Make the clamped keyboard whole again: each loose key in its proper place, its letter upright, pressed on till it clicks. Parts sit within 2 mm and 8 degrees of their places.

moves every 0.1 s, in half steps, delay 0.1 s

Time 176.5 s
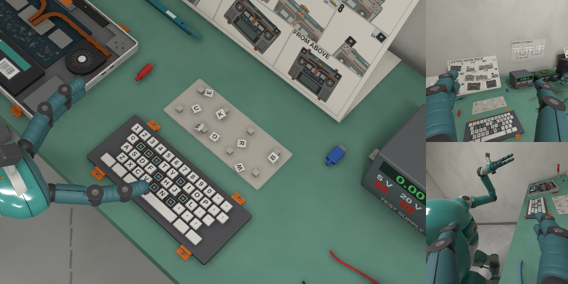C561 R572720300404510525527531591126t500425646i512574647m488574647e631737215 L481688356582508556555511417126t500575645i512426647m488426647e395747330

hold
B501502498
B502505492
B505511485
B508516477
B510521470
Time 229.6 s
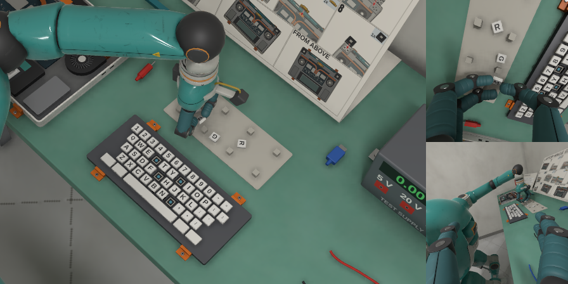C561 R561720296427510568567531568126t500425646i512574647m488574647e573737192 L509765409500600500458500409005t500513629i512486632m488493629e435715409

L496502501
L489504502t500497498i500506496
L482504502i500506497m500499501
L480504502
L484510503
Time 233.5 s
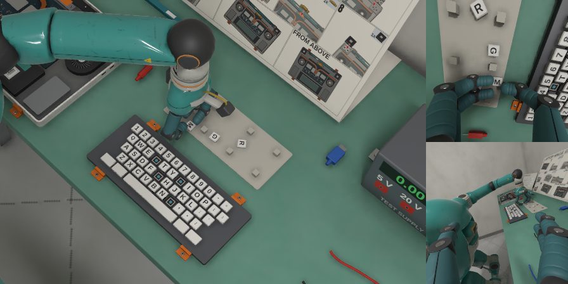C561 R561720296427510568567531568126t500425646i512574647m488574647e572737192 L505771409499600499442499419008t500514630i512487631m488489631e431718409

Lt500495496i500505497m500503498
Lt500493495i500506496m500504497
L500496500t500492496i500507496m500505498
L500490500t500493497i500508496
L500484500i500509496
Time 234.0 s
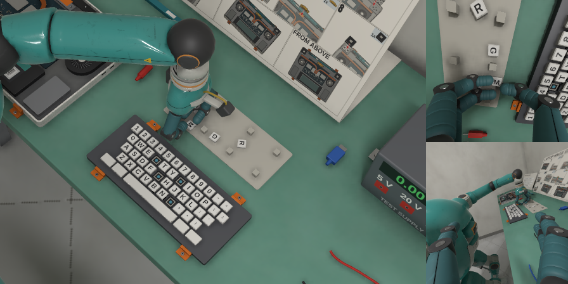C561 R561720296427510568567531568126t500425646i512574647m488574647e573737192 L505771409499600499442499419006t500513628i512486631m488493628e431718409

L500480500i500510495
L500480500i500510495
L500484500t500496498i500509496m500500501
L500492500m500499501
Lt500497499i500508496
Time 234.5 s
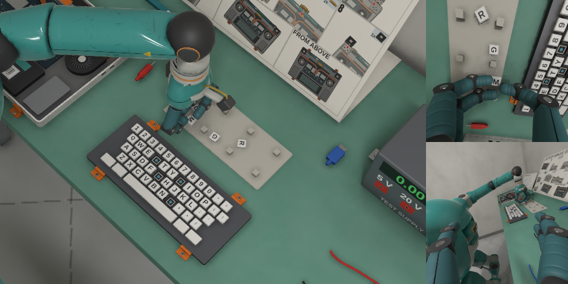C561 R561720296427510568567531568126t500425646i512574647m488574647e573737192 L505766409499600499442499419004t500512629i512486632m488495628e431716409

L500500500m500498501
Lt500498499i500507496
L501500498500496500500i500506497m500498501
L497498484500478500500e494492500
L495494466500458500500e492486499
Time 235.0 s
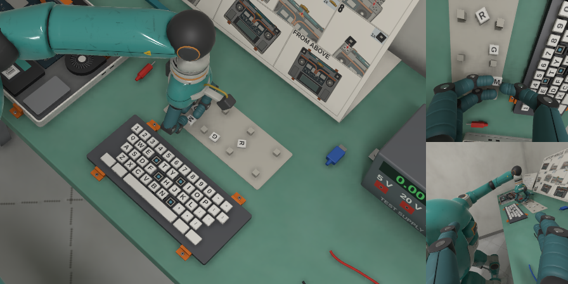C561 R561720296427510568567531568126t500425646i512574647m488574647e573737192 L505766409499600499443499418006t500513630i512487631m488493629e431716409

L493492453500444500500
L491492440500436500500
L487498428500426500500
L486498419500418500500
L487500415500414500500
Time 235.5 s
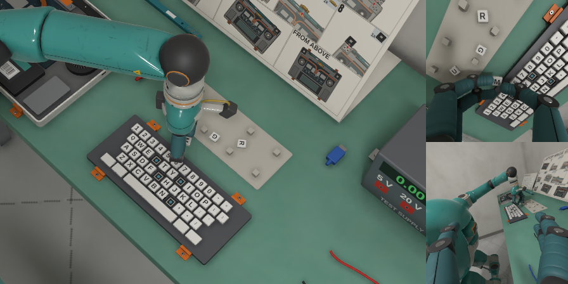C561 R561720296427510568567531568126t500425646i512574647m488574647e572737192 L503765395499600500493500400006t500513630i512487631m488492629e430713409

L486500417498414499500
L487502426498420499500e513490498
L491506435499428502500e520490498
L490510448499438502500e520498498
L495510460498448499500e513498498
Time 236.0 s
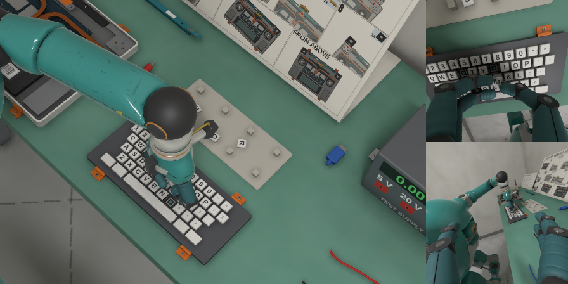C561 R561720296427510568567531568126t500425646i512574647m488574647e573737192 L499765375499600500563500422006t500513630i512487631m488492629e433711409

L497508478498468499500
hold
hold
hold
L499502504
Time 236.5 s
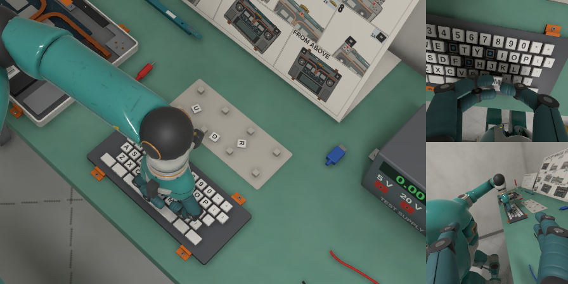C561 R561720296427510568567531568126t500425646i512574647m488574647e573737192 L498767369500600500580500440006t500513630i512487631m488492629e435711409

L496506505499502502500
L499508504
L499508502
L500506500
L500504500t500498499i500505498
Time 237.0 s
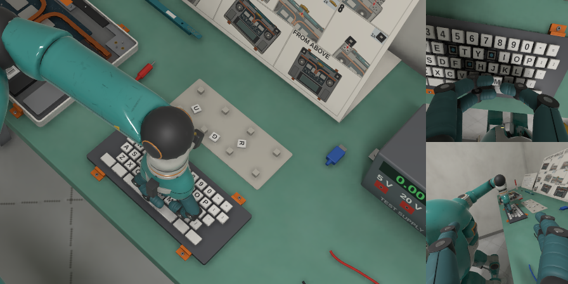C561 R561720296427510568567531568126t500425646i512574647m488574647e573737192 L498768370499600499579500439006t500513630i512487631m488492629e434712409

Lt500499500i500502499
Lt500501500i500499500m500499500
Lt500502500i500497500m500497500
Lt500504500i500496500m500496500
Lt500505500i500495500m500495500
